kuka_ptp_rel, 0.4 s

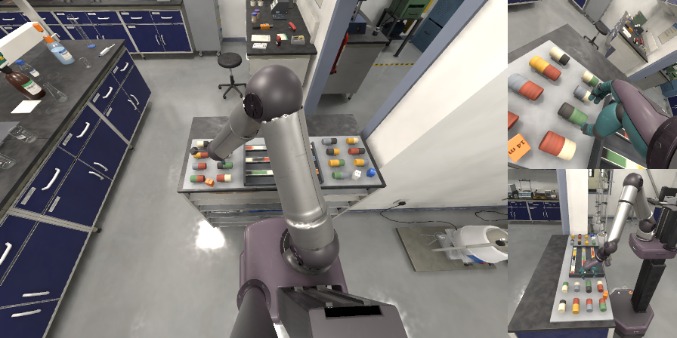R joints -28 40 14 108 -90 30 119, 490 279 108, 0 0 -100, 100 -1 0, 49, tips 15 15 124, 24 79 125, 6 79 125, -10 40 66, -21 39 60. Torso joints 817. Base. Camera 10 153 796, 51 -2 -86, -4 -100 0

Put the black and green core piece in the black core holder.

PTP_REL {A1 -0.86, A2 2.98, A3 -0.99, A4 -0.55, A5 -4.51, A6 -0.09, A7 4.96}
GRIP(49.0)
